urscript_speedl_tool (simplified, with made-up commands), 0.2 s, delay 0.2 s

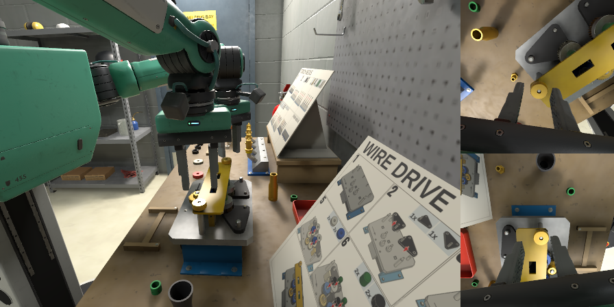R -59 187 364, 0 100 -1, -99 0 -11, 37. L -10 207 573, 0 100 1, -80 0 -61, 37. Base. Camera 379, -1 36 93, 100 4 0

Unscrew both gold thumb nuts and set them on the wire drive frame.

right: speedl(in_tool([0.001, 0.001, 0.013, -0.01, 0.01, 0.04]), a=5)
right: rq_move(170)
left: speedl(in_tool([0.001, 0.002, -0.001, 0.00, 0.00, 0.00]), a=5)
left: rq_move(170)
set_base([0.000, 0.000, 0.00])
